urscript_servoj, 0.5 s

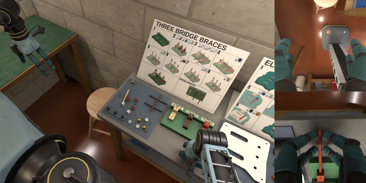R joints 73 95 -98 113 79 -62 -67, 368 -443 872, 10 0 -100, 2 100 0, 9, tips 19 -12 131, 19 13 131, -19 13 131, -19 -13 131. L joints -7 126 13 140 -62 65 -39, 318 249 1047, 0 0 -100, 0 -100 0, 112, tips 19 66 131, 19 -66 131, -19 -66 131, -19 66 131. Torso joints 731. Base. Camera 93 -344 1553, 51 29 -81, 52 -86 2
servoj([1.2813, 1.6522, -1.7090, 1.9763, 1.3721, -1.0809, -1.1772]) # right
rq_move(234) # right
set_thumb([0.019, -0.012, 0.131]) # right
set_index([0.019, 0.013, 0.131]) # right
set_middle([-0.019, 0.013, 0.131]) # right
set_ring([-0.019, -0.013, 0.131]) # right
servoj([-0.1296, 2.2073, 0.2296, 2.4471, -1.0895, 1.1401, -0.6841]) # left
rq_move(0) # left
set_thumb([0.019, 0.066, 0.131]) # left
set_index([0.019, -0.066, 0.131]) # left
set_middle([-0.019, -0.066, 0.131]) # left
set_ring([-0.019, 0.066, 0.131]) # left
set_torso([0.731])
set_base([0.000, 0.000, 0.0000])

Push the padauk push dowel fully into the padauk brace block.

rq_move(255) # right
set_thumb([0.019, -0.007, 0.131]) # right
set_index([0.019, 0.005, 0.130]) # right
set_middle([-0.019, 0.006, 0.129]) # right
set_ring([-0.019, -0.006, 0.129]) # right
set_base([0.000, 0.000, -0.0001])
